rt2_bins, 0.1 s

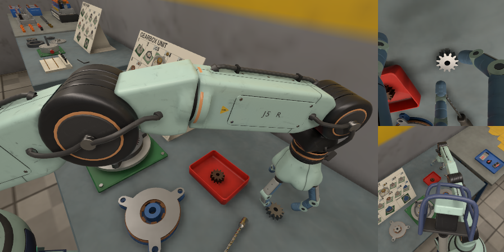R 653 -116 50, 0 0 -100, -45 -89 1, 88, tips 0 -85 146, 31 18 147, -31 18 147. Base. Camera 350 -281 465, 28 73 -62, 94 -33 3

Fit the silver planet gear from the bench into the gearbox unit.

0 128 128 128 128 128 128 96 128 128 128 128 128 128 128 128 128 128 128 128
